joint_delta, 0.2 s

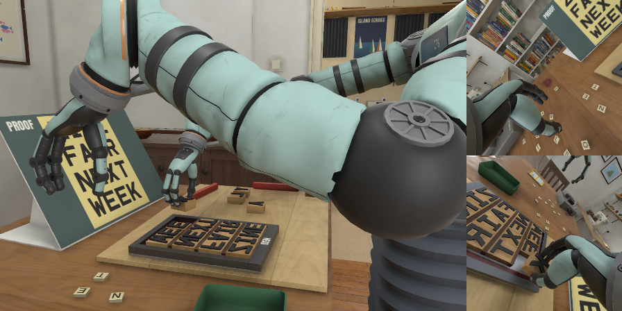R joints 78 26 -71 58 112 -56 -20, 588 18 81, -1 0 -100, 30 96 0, 31, tips 13 17 104, 18 61 105, 3 61 105. L joints 39 55 -8 98 78 -98 53, 570 364 201, 0 0 -100, -100 0 0, 48, tips 13 -9 105, 18 -70 105, 4 -70 105. Torso joints 236. Base. Camera 261 720 313, 28 -94 -17, -96 -29 0

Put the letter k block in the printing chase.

R493461535437553437383485t501513497i500491498m500495499 L500500500500500500500501t500500500i500501500m500500500 B500500500
